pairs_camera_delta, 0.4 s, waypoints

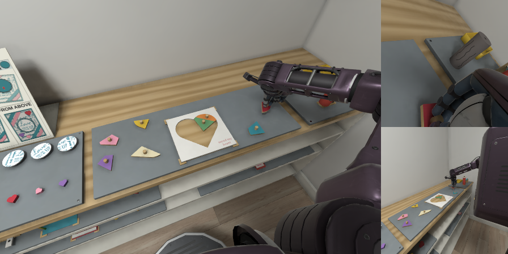R 291 -89 663, 1 62 79, 75 -52 40, 5, tips 13 29 105, 20 47 105, 6 48 106, -9 34 50, -18 34 46. Base. Head -22 52. Camera 529, 0 -61 -79

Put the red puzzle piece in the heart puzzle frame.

position x=-46 y=+3 z=-13 rotation rx=-0.1 ry=-16.9 rz=-21.5 grip=-5 thumb thumb_x=+0 thumb_y=+5 thumb_z=-2 index index_x=+0 index_y=-2 index_z=-1 middle middle_x=-1 middle_y=-4 middle_z=-2 ring ring_x=+1 ring_y=-1 ring_z=+1 little little_x=+0 little_y=+0 little_z=+0 | base forward=+0 left=+1 turn_left=+0.0
